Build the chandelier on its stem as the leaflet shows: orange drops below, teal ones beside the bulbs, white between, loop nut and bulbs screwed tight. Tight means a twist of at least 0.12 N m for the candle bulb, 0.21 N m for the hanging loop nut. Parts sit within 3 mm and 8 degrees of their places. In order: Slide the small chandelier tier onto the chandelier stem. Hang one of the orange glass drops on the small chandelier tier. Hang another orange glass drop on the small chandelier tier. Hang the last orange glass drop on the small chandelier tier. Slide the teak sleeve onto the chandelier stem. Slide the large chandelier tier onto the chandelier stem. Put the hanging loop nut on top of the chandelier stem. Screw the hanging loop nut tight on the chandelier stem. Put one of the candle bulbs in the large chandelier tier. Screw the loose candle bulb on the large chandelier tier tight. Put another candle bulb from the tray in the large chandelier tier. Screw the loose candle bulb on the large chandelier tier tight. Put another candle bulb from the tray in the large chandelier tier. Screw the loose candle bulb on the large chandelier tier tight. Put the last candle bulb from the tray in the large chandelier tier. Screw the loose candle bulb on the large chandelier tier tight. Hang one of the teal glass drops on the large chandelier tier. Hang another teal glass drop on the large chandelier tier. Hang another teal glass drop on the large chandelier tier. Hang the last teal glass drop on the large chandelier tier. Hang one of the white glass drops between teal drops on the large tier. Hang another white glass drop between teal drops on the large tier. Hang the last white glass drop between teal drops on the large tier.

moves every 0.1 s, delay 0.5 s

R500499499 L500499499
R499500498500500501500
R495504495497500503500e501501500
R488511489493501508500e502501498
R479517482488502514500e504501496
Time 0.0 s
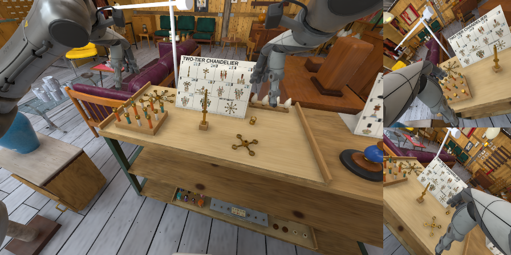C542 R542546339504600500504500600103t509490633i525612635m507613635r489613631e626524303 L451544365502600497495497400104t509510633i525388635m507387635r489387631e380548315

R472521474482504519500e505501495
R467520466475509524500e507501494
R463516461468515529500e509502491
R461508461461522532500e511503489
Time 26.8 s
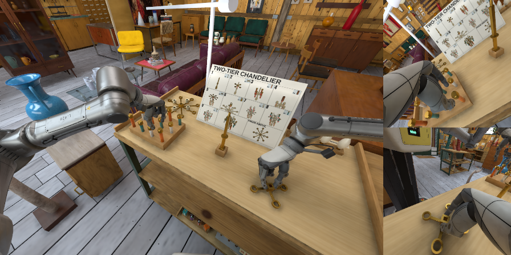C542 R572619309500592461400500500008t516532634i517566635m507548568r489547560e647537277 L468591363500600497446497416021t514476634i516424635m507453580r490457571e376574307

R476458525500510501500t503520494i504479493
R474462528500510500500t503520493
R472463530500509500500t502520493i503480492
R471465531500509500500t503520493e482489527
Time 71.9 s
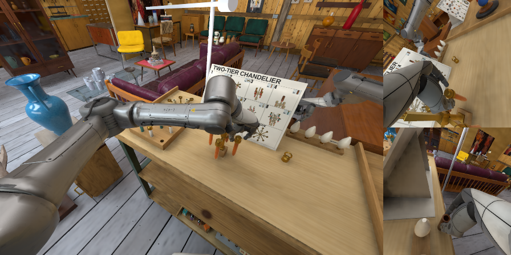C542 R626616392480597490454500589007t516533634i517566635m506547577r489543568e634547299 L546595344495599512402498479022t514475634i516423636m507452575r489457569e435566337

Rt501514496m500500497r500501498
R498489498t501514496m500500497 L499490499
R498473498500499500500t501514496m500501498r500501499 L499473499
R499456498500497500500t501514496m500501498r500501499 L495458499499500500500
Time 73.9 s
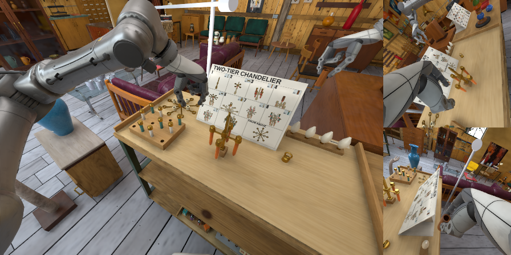C542 R622551382483598487438500578008t516533634i517566635m507548567r489546560e632518293 L499559350496600509402498479021t514475634i516423636m507453580r489457571e394545325

R448499482499495501500t500514496 L443495507498499501500
R445499489499495501500t500514496 L443495507
R443500493500495501500t500514496e493495513 L443494506
R443500494500495501500t500514496e491493516 L444494506499500501500
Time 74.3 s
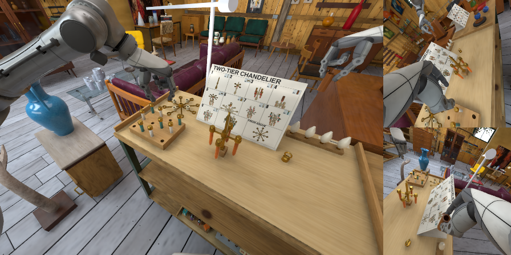C542 R607547361484598486432500573008t516533634i517566635m507548567r489546560e643514272 L471556353496600508402498479021t514475634i516423636m507453580r489457571e373544309

R443500493500496501500t500514496e489494520 L446494506
R443500493500496501500t500514496e488495521 L453495505499500500500
R444499495500496501500t500514496e485495524 L464497504
R445498497500496501500t500514496e482494527 L477498503499500501500
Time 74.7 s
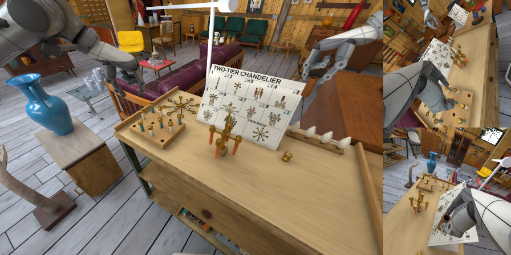C542 R585547354486598483427501568008t516533634i517566635m507548567r489546560e642513273 L447553356496600506402498479021t514475634i516423636m507453580r489457571e363542295

R444498498500496501500t500514496e479493529 L489500501
R447505498501495501500t500514496e479495528
R454516495501495501500t500514496
R467523495500496501500t500514496
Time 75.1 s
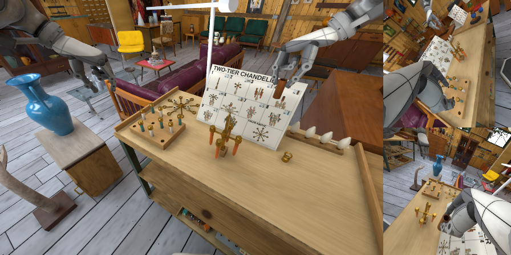C542 R561547352487598483423501563008t516533634i517566635m507548567r489546560e638510281 L426551359497600505402498479021t514475634i516423636m507453580r489457571e358540287

R484525496500497501500t500514496
R496519498t500514496
R500509498t500514496
Rt500514496
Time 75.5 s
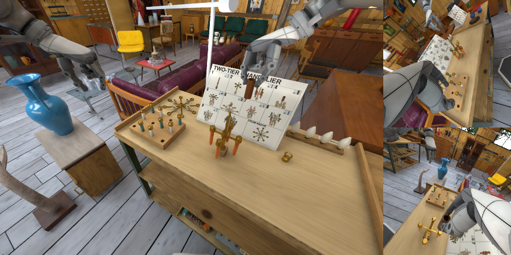C542 R539548351488598482418501558008t516533634i517566635m507548567r489546560e629507292 L422551359496600505402497479021t514475634i516423636m507453580r489457571e358540286

R501499499t500514496
Rt500514496
Rt500514496 L501499499
Rt500514496
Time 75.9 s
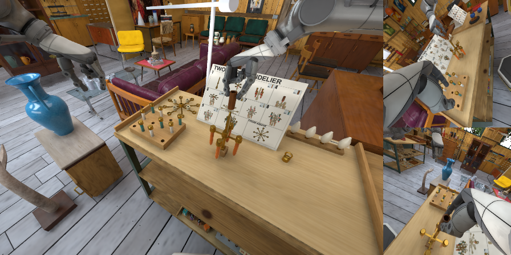C542 R532556350488597481416500555008t516533634i517566635m507548567r489546560e628510295 L422551359496600505402497479021t514475634i516423636m507453580r489457571e358540286

Rt499514496
Rt499514496
Rt499514496
Rt499514496
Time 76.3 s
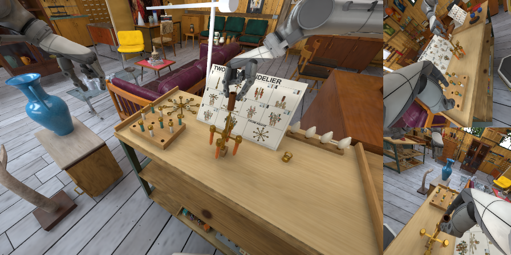C542 R532557350488597481416500555008t516533634i517566635m507548567r489546560e628510295 L422551359496600505402497479021t514475634i516423636m507453580r489457571e358540286

Rt499514496
Rt499514496
Rt499514496
Rt499514496
R502500499t499514496 L502499499
R503501499t499514496
R502500499t499514496
Rt499514496
Rt499514496 L501499498
Rt499514496
R501501498500499501500t499514496
R501503498499499502500t499514496
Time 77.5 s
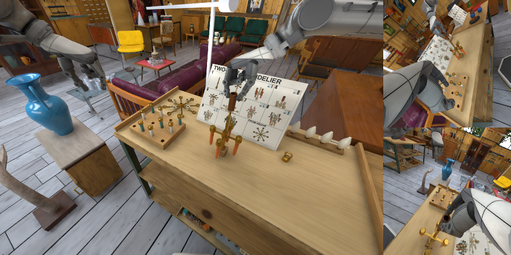C542 R532558350488597481416500555008t516533634i517566635m507548567r489546560e628511295 L422551359496600505402497479021t514475634i516423636m507453580r489457571e358540286

R501504498t499514496
R501504498t499514496
R500505498t499514496
R500505499t499514496
R501505499t499514496
R501504499t499514496
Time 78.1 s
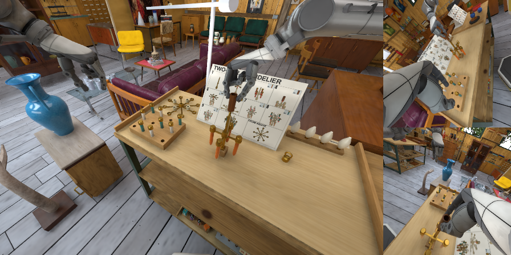C542 R532558350487597480416499554008t516533634i517566635m507548567r489546560e629511295 L423551359496600505402497479021t514475634i516423636m507453580r489457571e358540286

R501504499t499514496
R500504498t499514496
R500504498t499514496
R500504499t499514496
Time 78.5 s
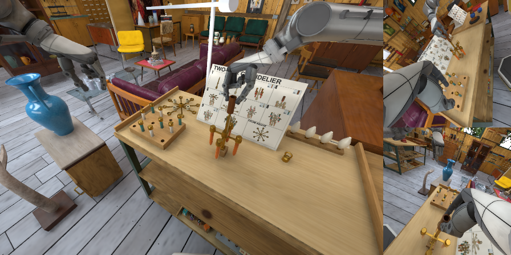C542 R532561350486597480416499554008t516533634i517566635m507548567r489546560e629513295 L423551359496600505402497479021t514475634i516423636m507453580r489457571e358540286

R500504499t499515496e499499501
R501504498t499515496
R501504498t499514496
R501504499t499514495
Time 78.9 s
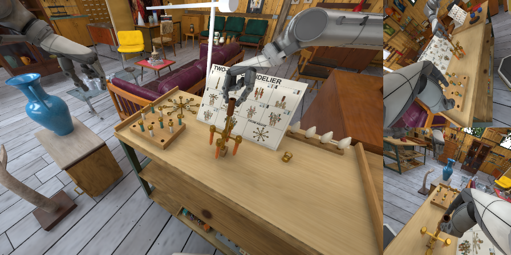C542 R532562349486597480416499554008t516533634i517566635m507548567r489546560e629513295 L423551359496600505402497479021t514475634i516423636m507453580r489457571e358540286

R501503499t498514495
Rt498514496
Rt498514496
Rt498514496
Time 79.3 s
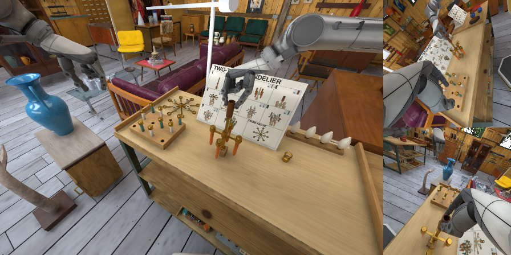C542 R532565349486597480416499554008t516533634i517566635m507548567r489546560e629513295 L423551359496600505402497479021t514475634i516423636m507453580r489457571e358540286

Rt498515496
R500508499t498515496
R500520499t498514496
R501528499t498514496
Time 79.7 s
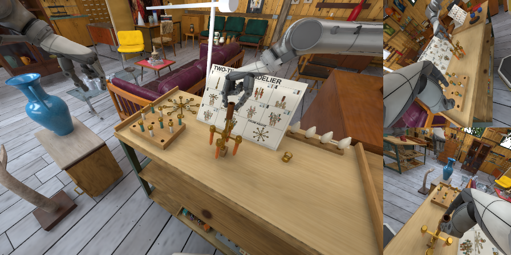C542 R532566349486597480416499554008t516533634i517566635m507548567r489546560e629514296 L423551359496600505402497479021t514475634i516423636m507453580r489457571e358540286

R501530500t498514496
R501527499t498514496
R500521498t499512497i502489497e499506504
R500512498t499505499i501496499
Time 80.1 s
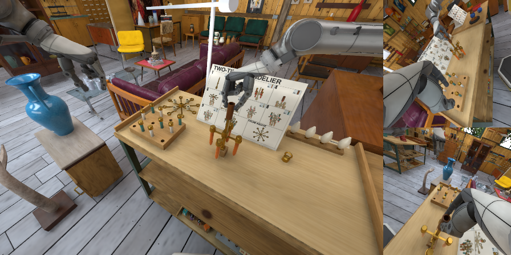C542 R532569349486597480416499554008t516533634i517566635m507548567r489546560e630515296 L423551359496600505402497479021t514475634i516423636m507453580r489457571e358540286

R500505499t500499500i499500500
Ri500501500
Ri500501500
Rt500500499
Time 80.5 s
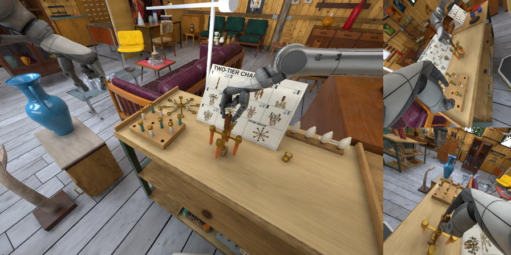C542 R532581349486597480416499554008t516533634i517566635m507548567r489546560e630520298 L423551359496600505402497479021t514475634i516423636m507453580r489457571e358540286

Rt500498500i500502500
Rt499494500i499506500m500500502r500499502
Rt499492500i500508500m500499505r500499506
Rt499495500m500497506r500499506
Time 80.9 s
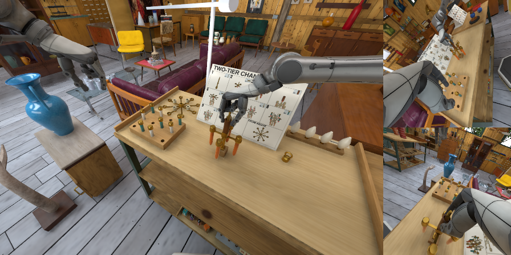C542 R532583349486597480416499554011t515531634i517568636m507548567r489546560e630520298 L423550359496600505402497479021t514475634i516423636m507453580r489457571e358540286

Ri500504500m500499507r500499506
R501498498m500500507r500499505
R501486498500502500500m500501506r500499504
R501472499501504499500m500500502
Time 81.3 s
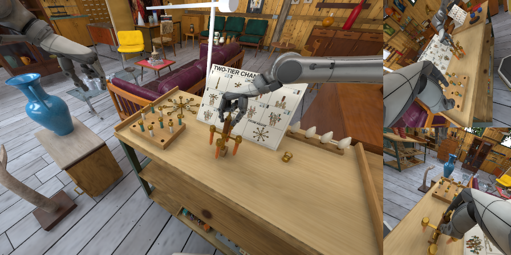C542 R532583350486597480416499554015t515529634i517571636m507548568r489546561e630520298 L423551359496600505402497479021t514475634i516423636m507453580r489457571e358540286

R506465502503509497500m500500501
R512465506504514495500m500500501
R519470512505517494500
R526476517505517493500e501482487
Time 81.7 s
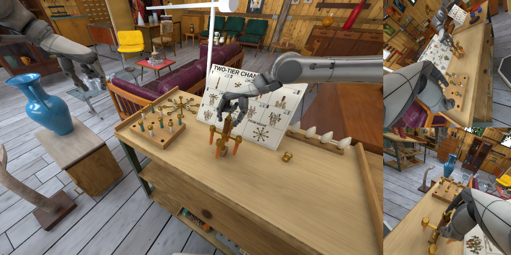C542 R532583349486597480416499554022t514523634i517578636m507547578r489544570e630519297 L423551359496600505402497479021t514475634i516423636m507453580r489457571e358540286

R530478519505517493500
R529479519505517493500
R528479518506517493500
R527479516505517493500
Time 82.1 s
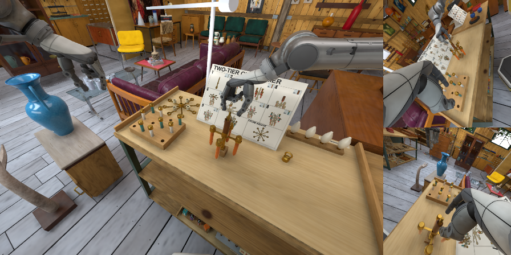C542 R534570351488598485424500565022t514523634i516578636m507547579r489544571e631513293 L423551359496600505402497479021t514475634i516423636m507453580r489457571e358540286

R522484513504514494500
R516488509503510496500
R510493505502505497500
hold
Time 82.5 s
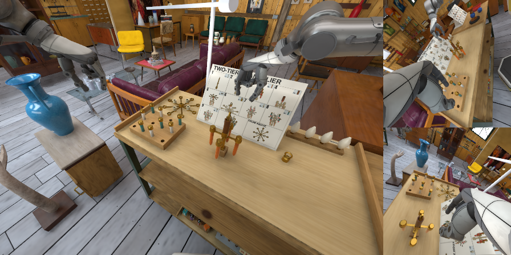C542 R545562361495600494443502582022t514523634i516578636m507547580r489544571e632507288 L423551359496600505402497479021t514475634i516423636m507453580r489457571e358540286

hold
hold
B500501498
B501506489
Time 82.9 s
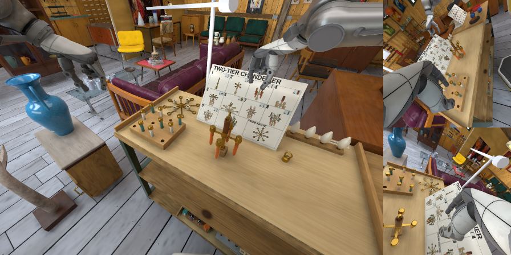C542 R554555369502600501462500592022t514523634i516578636m507547580r489544571e632504285 L423551359496600505402497479021t514475634i516423636m507453580r489457571e358540286

B503515475
B504524461
B505531449
B507536439
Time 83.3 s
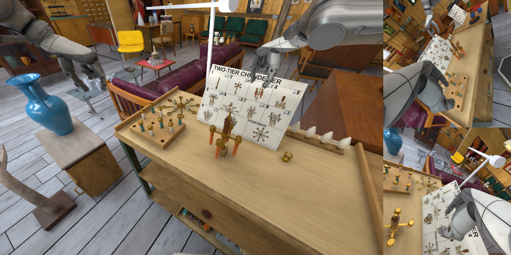C542 R554555369503600501462500593022t514523634i516578636m507547580r489544571e632504285 L423551359496600505402497479021t514475634i516423636m507453580r489457571e358540286

B508540431
B509543427
B509543427
B508542429
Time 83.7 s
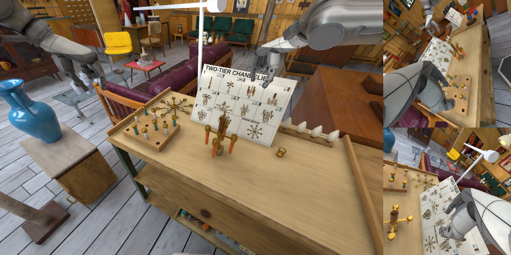C542 R554555369503600501462500593022t514523634i516578636m507547580r489544571e631504288 L422551359496600505402497479021t514475634i516423636m507453580r489457571e358540284

B507538434
B507533443
B505527455
B503520468
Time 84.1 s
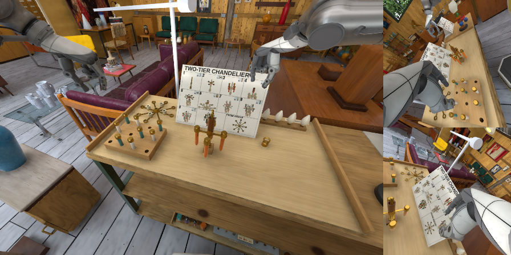C542 R554555369503600501462500593022t514523634i516578636m507547580r489544571e632504286 L423551359496600505402497479021t514475634i516423636m507453580r489457571e358540287

B502510482
hold
hold
hold
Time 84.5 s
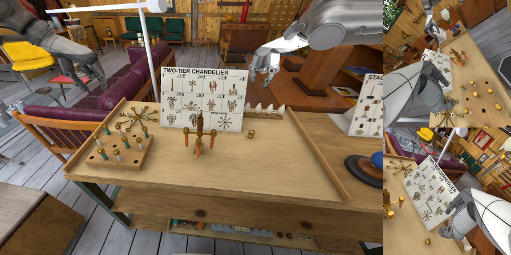C542 R554555369503600501462500593022t514523634i516578636m507547580r489544571e632504285 L423551359496600504402497479021t514475634i516423636m507453580r489457571e359540286

hold
hold
Rt500499500i500501500m500500501
Rt499492502i501510502m499501510
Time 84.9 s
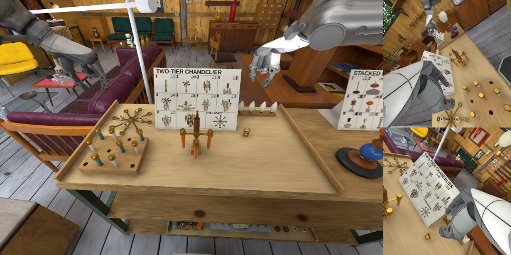C542 R555555369503600501462500593022t514523634i516578636m507547580r489544571e632504285 L423551359496600504402497479021t514475634i516423636m507453580r489457571e359540286

Rt497481502i502521502m498515537
Rt496475500i506528499m499538549
Rt496476497m499560540
Rt498484497i506513497m502545517
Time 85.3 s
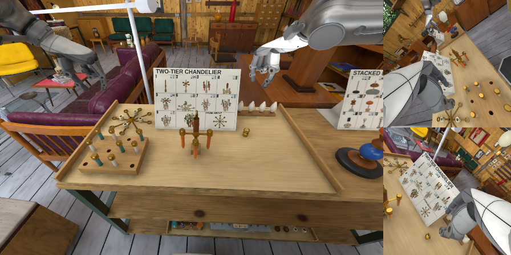C542 R554555369504600501462500593023t514523634i516578636m507547580r489544571e632504285 L423551359496600505402497479021t514475634i516423636m507453580r489457571e358540286

Ri504506499m502528503
Rm501511500
Rm500506500
hold
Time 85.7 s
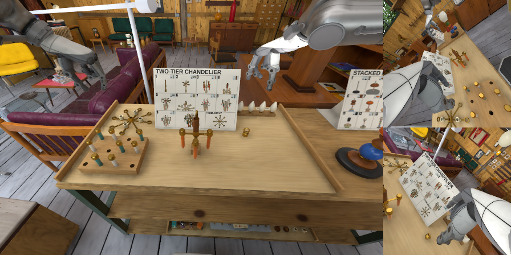C542 R554555369504600501462500593081t510498635i522607636m505584632r489544571e632504285 L423551359496600505402497479021t514475634i516423636m507453580r489457571e358540286

R501504499500497500500t501506501i500495501m500496500 L500504504500497500500t500501501i500499500
R502511500500492500500t501509501i500492501m500492500 L499514514500491500500
R504519502500487500500t502511501i500490500m500490500 L498523524499486499500t500501500
R505524504500483501500t502511500i500490500m500490500 L498528530499483499500
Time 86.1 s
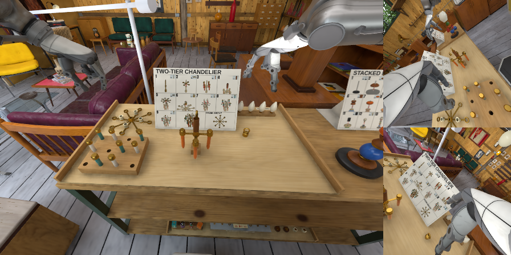C542 R554555369504600501462500593103t509490633i526613635m507611636r489544571e632504285 L423551359496600505402497479021t514475634i516423636m507453580r489457571e358540286

R505525504500482501500t502510500i500490500m500490500 L497530532500481500500
R505525503501482500500t502510500i500490500m500489500 L497531532500480500500
R505525502501482500500t502510500i500490500m500489500 L497531531501480499500
R505524503500482500500t502510500i500490500m500489500 L496531531501480499500
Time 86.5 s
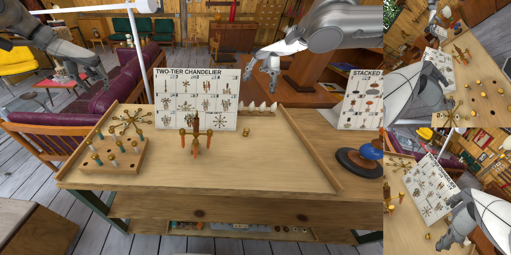C542 R555558369504600502455500589092t510497634i526605636m507606636r489544571e632505286 L422555364496600504404497471023t514476635i516422636m507453580r489457571e358541287

R504523503500481500500t500499500i500499500m500499500e497513513 L497532531500480500500
R504524504500481500500t500503499i500498499m500497499 L498532532500480500500
R504524504500482500500t500499500i500498500m500498500 L497532533501480499500
R504526503500482500500t501504500i500495500m500495500 L497532532501480499500
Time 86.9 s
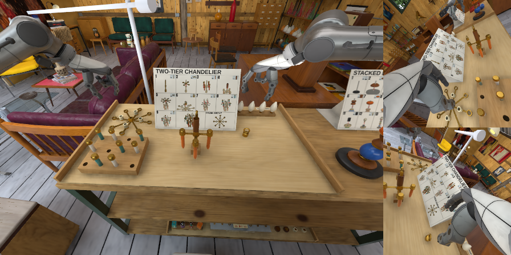C542 R559571370503600503430500571063t512512634i525591636m507591636r489544571e634513288 L421570379497600500418497442023t514476634i516422636m507453580r489457571e360549292

R504526503500482500500t501504500i500496500m500496500 L497532530500480500500
R505526503500481500500t500505500i500498500 L498533529500480500500
R505525503500481500500t500500501i500499500 L498534524501481500500
R505524503500482500500t500499500e489518518 L498536517501481500500
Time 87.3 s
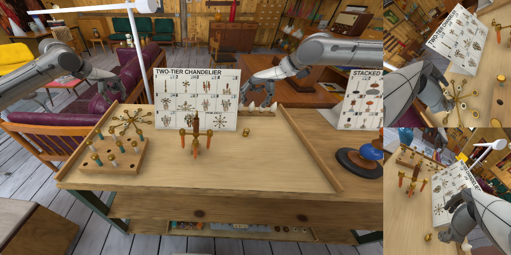C542 R562582371502600503413500549053t513516634i525586635m507585635r489544571e633519293 L419584394498600498439497421023t514476634i516422636m507453580r489457571e365556297

R504523502500482500500t500501500i500499500 L498533510501484500500
R504524502500482500500 L498526505501488500500
R504525503500482500500 L499516501501492500500
R504523504500482499500 L501507499
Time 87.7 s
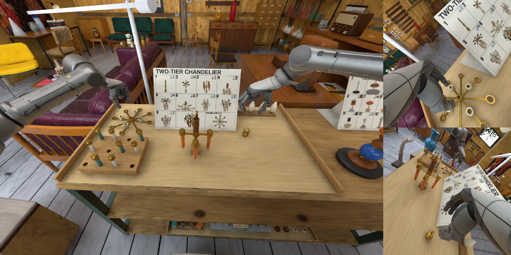C542 R564592373501600504404500527046t514520634i525582635m506582635r489544571e632527298 L418597405500600496461496408023t514476634i516422636m507453580r489457571e369562303

R503519503500485499500
R502515501500489500500 L500499499
R501509500500494500500
R501504500
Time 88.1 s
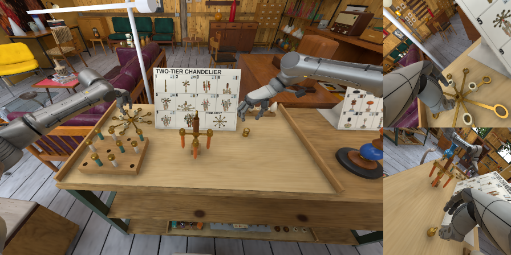C542 R568604375499600504400499496045t514520634i525581635m506581635r489544571e627537306 L417610410502600496482497402023t514476634i516422636m507453580r489457571e373572305

R500500499500499499500
R500499499
R500499499500500500500
hold
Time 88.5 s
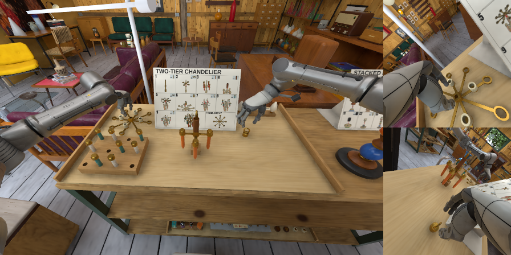C542 R570610376498600504402499480045t514520634i525581635m506581635r489544571e623542310 L417611410501600497482497402023t514476634i516422636m507453580r489457571e373572304

hold
L501512498
L501524498t500499500i500503500e504511500
L501527498t501495500i500506500e504511500
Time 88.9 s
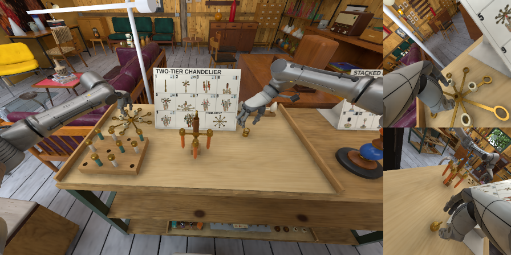C542 R570611377499600503402500478045t514520634i525581635m506581635r489544571e622543311 L417611410501600497482497402023t514476634i516422636m507453580r489457571e373572304

R500499499 L501520498t501492500i500509500
L500511498t501490501i500510500
L500502498t502490501i501511500
Lt502491500i501507500
Lt500493497i501508497
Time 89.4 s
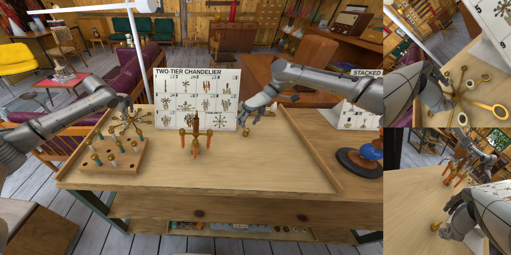C542 R570611377499600503402500478045t514520634i525581635m506581635r489544571e622543311 L417617410501600497482497402022t514476634i516423636m507453580r489457571e374575304

Lt502481492i504522491m500500497r500499498
Lt503470487i506532485r500500497
Lt503469486i506532484m500500496r500500497
Lt503468485i506533483m500500497r500500497
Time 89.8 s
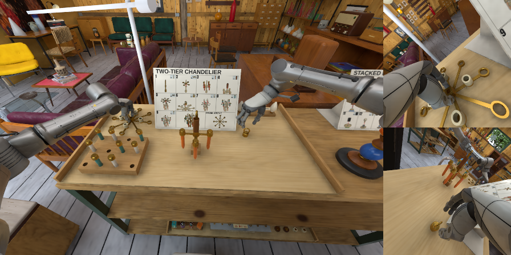C542 R570611377499600503402500478045t514520634i525581635m506581635r489544571e622543311 L417622410501600497482497402008t516467635i516432637m507453580r489457571e374577303

Lt503467485m500500497r500500497
Lt504466485i507534483m500500497r500500497
L501496499t504467485m500500497r500499497
L501481499500503500500t504467485m500500497r500499497
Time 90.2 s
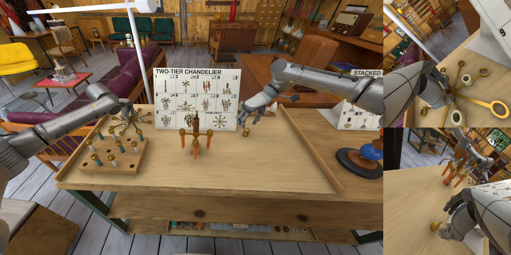C542 R570611377499600503402500478045t514520634i525581635m506581635r489544571e622543311 L417622409501600497482497402003t516464634i517436635m507453577r489456569e374577303

L502463498500507500500t503468485m500500497r500499497
L503447494501512500500t503467485m500500497
L505440487500515500500t504467485m500500497r500499498
L509443477500517500500t504467485m500499498
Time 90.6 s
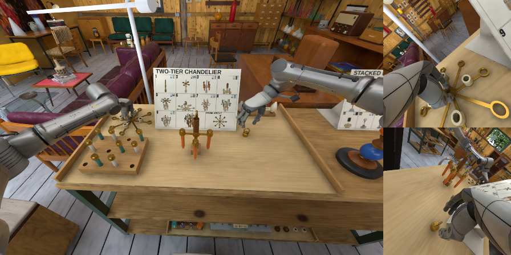C542 R570611377499600503402500478045t514520634i525581635m506581635r489544571e622543311 L417622409501600497482497402002t516463634i517437635m507452574r489456565e374577303

L513452466500518500500t503468485i506532483m500499498r500498499
L516463457500518500500t503468486i506532484
L518470452499517500500t503468486
L523475452499516499500t503468486i505532484
